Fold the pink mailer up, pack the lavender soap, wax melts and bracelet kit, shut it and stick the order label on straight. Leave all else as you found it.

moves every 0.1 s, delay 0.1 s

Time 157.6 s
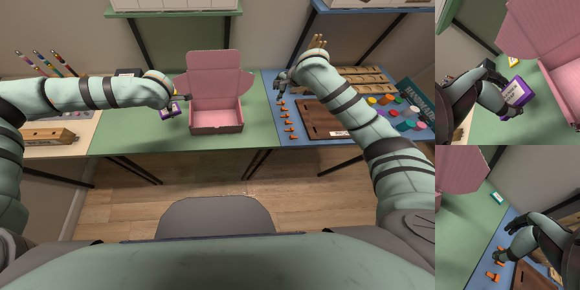C563 R560608366500600500504500600049t512508604i518570605m504570605e605580285 L462607345499600499536499407047t512492605i518432605m503432605e400551299

L548495501500512499500
L548495501501512499500
L548495501501512499500e534501513
L546496501500512499500
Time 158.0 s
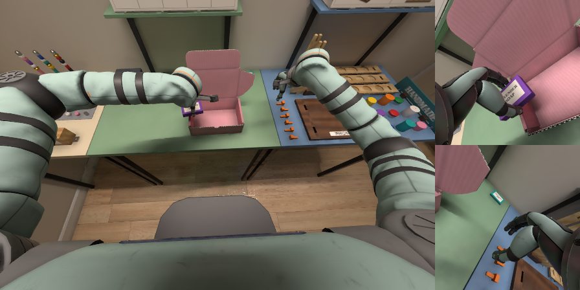C563 R560608366500600500504500600049t512508604i518570605m504570605e605580285 L481606345499600499520499402047t512492605i518432606m503432605e415552306

L540504504500511499500
L530511507501508499500
L515508505501504499500
hold
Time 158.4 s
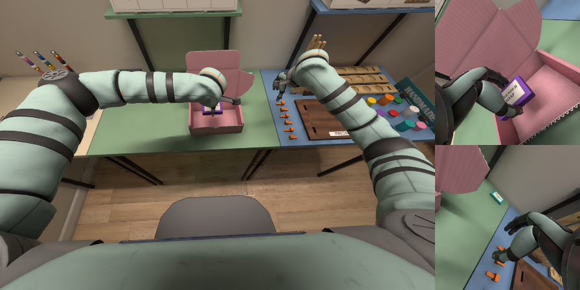C563 R560608366500600500504500600049t512508604i518570605m504570605e604580285 L497609348499600499506499400047t512492605i518432606m503432605e425556308

hold
hold
L499498499
hold
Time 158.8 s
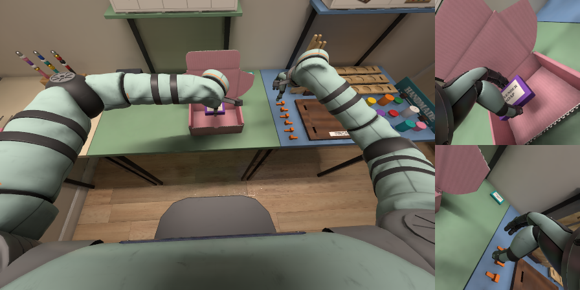C563 R560608366500600500504500600049t512508604i518570605m504570605e605580285 L497609348500600499506499400047t512492605i518432606m503432605e425556308

hold
hold
L498517502
L498536504
L499541503
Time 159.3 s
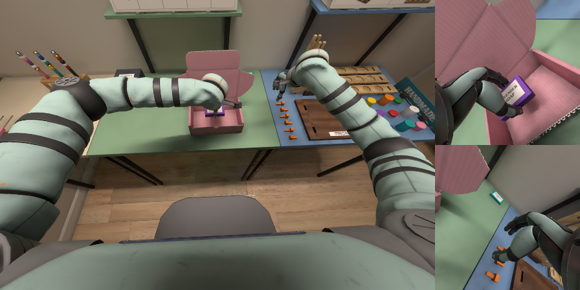C563 R560608366500600500504500600049t512508604i518570605m504570605e605580285 L497617349500600499506499400047t512492605i518432606m503432605e426561307

L499536502
L500527500
L499517499
L499508498
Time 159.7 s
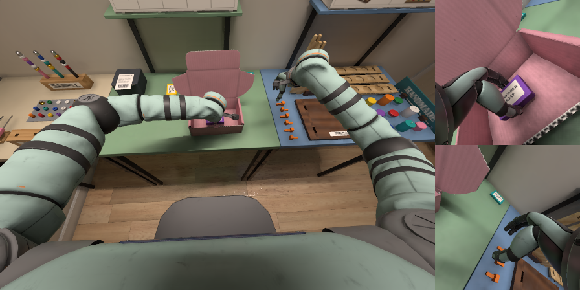C563 R560608366500600500504500600049t512508604i518570605m504570605e605580285 L497630350500600499506499400047t512492605i518432606m503432605e428568305

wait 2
Lt500487499i500509499m500505499
Lt500496500i500503500m500502500
L499497499t500501500i500499500m500499500
Lt500501500i500498500m500498500
Lt500501500i500498500m500498500
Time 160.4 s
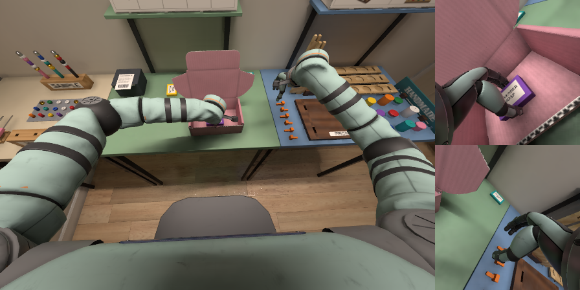C563 R560608366500600500504500600049t512508604i518570605m504570605e605580285 L497630350500600499506499400050t512494605i518431606m503431606e428569305

Lt500502500i500498500m500497500
Lt500505500i500494500m500494500
hold
Lt501502500
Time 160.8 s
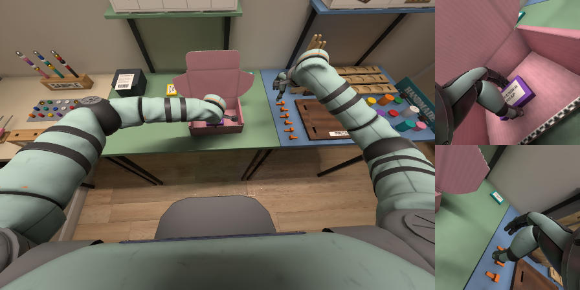C563 R560608366500600500504500600049t512508604i518570605m504570605e605580285 L497630350500600499506499400057t512497605i518427606m503426606e428569305

hold
L500496499t501499500
L500484499t500499500
L499469498e497482506
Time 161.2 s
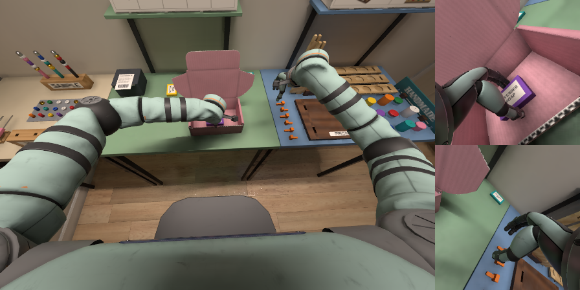C563 R560608366500600500504500600049t512508604i518570605m504570605e605580285 L497628350500600499506499400060t513497605i518425606m503424606e428567305

L498457494e494474507
L496451491500502500500
L485456491500510501500
L472468491500518502500
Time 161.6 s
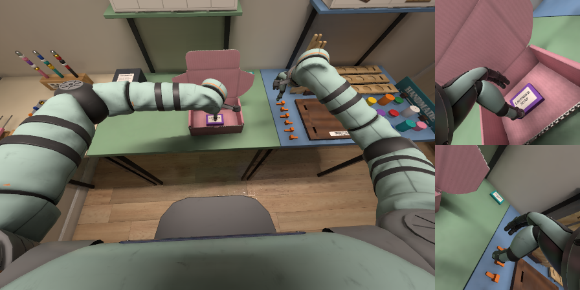C563 R560608366500600500504500600049t512508604i518570605m504570605e604580285 L495611348500600500502500400060t513497605i518424606m503424606e421556307

L463482493500522501500
L459493496500525501500
L458499498500526501500
L458500499500525501500
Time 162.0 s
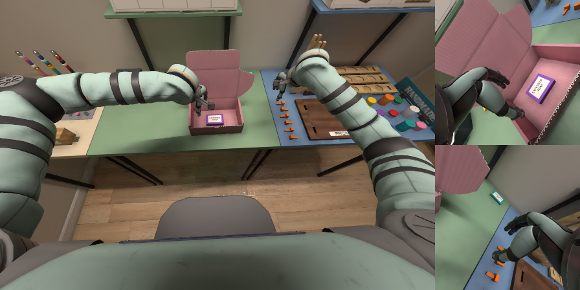C563 R560608366500600500504500600049t512508604i518570605m504570605e605580285 L478605346498600501464500407060t513497605i518424606m503424606e400553298

L457500498500525502500
L457501496500526502500
L460503499501526501500
L463505503501525501500
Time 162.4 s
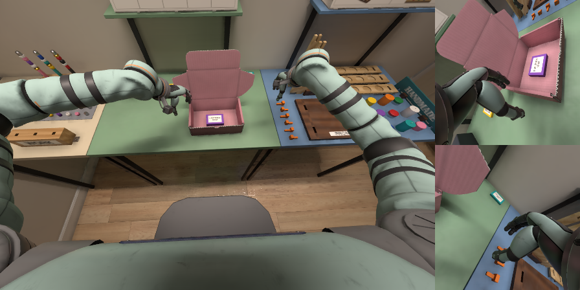C563 R560608366500600500504500600049t512508604i518570605m504570605e605580285 L461606345496600503434499425060t513497605i518424606m503424606e385550287

L465509508501525501500
L466513513502525501500
L468516517503525502500
L471518519503525502500
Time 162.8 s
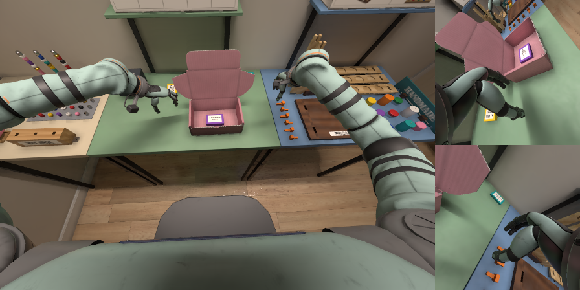C563 R560608366500600500504500600049t512508604i518570605m504570605e605580285 L446611351496600507411500454060t513497605i518424606m503424606e382553283

L472522519503525501500
L474522517503524501500
L484513510502515501500
L495504502
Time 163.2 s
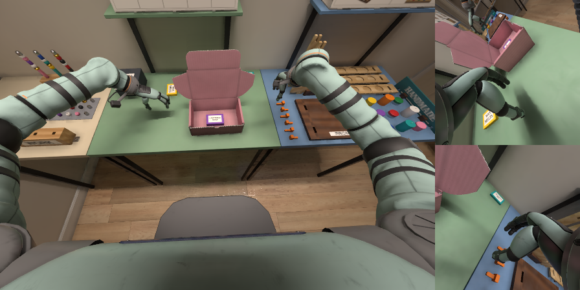C563 R561608366500600500504500600049t512508604i518570605m504570605e605580285 L435620359499599511401500488060t513497605i518424606m503424606e388562287

L500499499501501501500
hold
hold
hold
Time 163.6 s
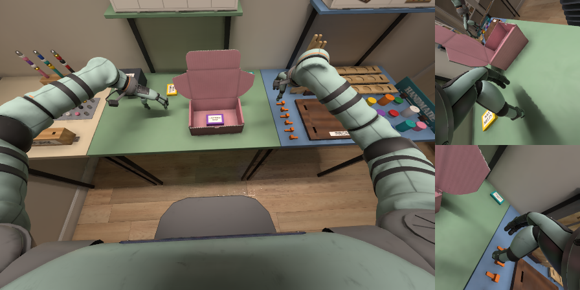C563 R561608366500600500504500600049t512508604i518570605m504570605e605580285 L434621360498599512400499490060t513497605i518424606m503424606e388562287

hold
hold
L501498498
hold
hold
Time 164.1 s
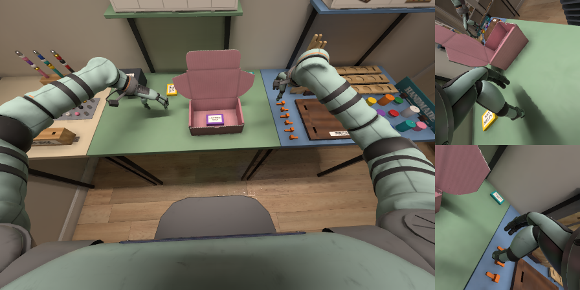C563 R560608366500600500504500600049t512508604i518570605m504570605e605580285 L434621359498599512400499490060t513497605i518424606m503424606e388562287

hold
B504500500
B515500500
B529500500
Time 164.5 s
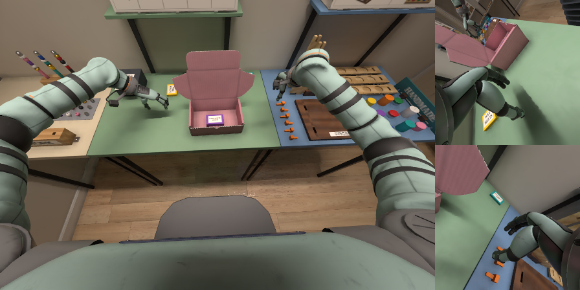C563 R560607367500600501504499600049t512508604i518570605m504570605e605580288 L434620360498599513400499490060t513497605i518424606m503424606e388563289

B540501500
B546501500
B546501500
B539500500
